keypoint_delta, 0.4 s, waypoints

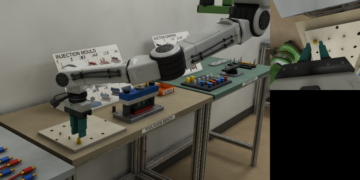R -195 510 1115, 0 100 1, -75 0 66, 29. Base. Camera 570, 1 30 96, 100 -2 0

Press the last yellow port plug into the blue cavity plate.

R500502501499500499500500499 B500500500
